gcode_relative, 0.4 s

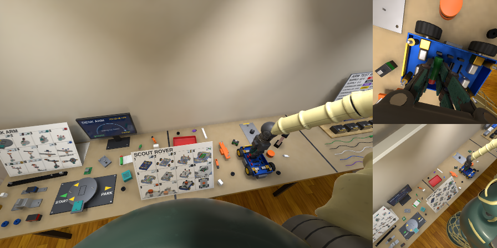R 545 -533 848, 0 1 -100, -100 1 0, 17. Base. Camera 129 -15 1673, 66 -12 -74, -18 -98 0

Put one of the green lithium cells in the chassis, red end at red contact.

G91 G1 X-0.6 Y-2.0 Z-4.8 A4.6 B0.1 C0.0 S0.0
